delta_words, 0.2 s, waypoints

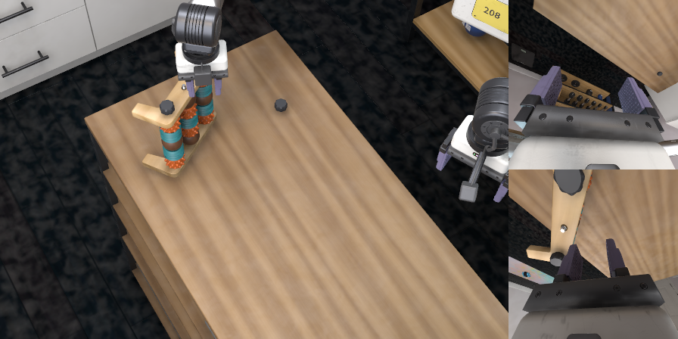R -97 1270 998, 1 100 0, 100 -1 8, 41. L 360 1131 706, 0 100 0, -81 0 58, 94. Camera 1516, 0 85 53, 100 0 0

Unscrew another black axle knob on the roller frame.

R left 46 up 13 near 19 cw 10 tipleft 1 L right 0 tipaway 0
